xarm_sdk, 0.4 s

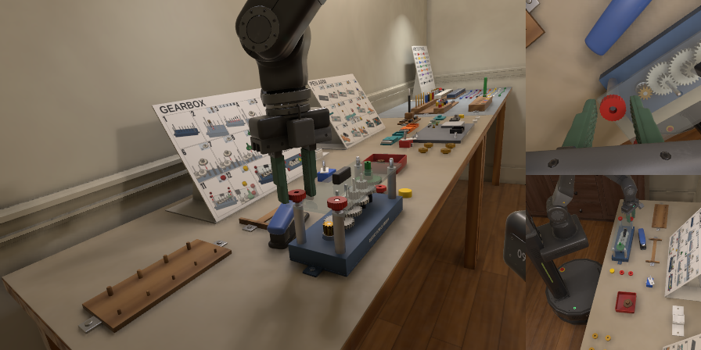R 459 -139 117, 0 0 -100, -89 -46 0, 36. Base. Camera 437 336 287, 14 -95 -28, -99 -11 -12
arm.set_servo_cartesian([459.4, -139.4, 117.4, 179.8, 0.0, -62.3])
arm.set_gripper_position(275)
base.move(0.0, 0.0, 0.0)

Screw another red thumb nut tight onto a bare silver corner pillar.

arm.set_servo_cartesian([459.4, -140.0, 116.9, 180.0, -0.1, -35.2])
arm.set_gripper_position(145)
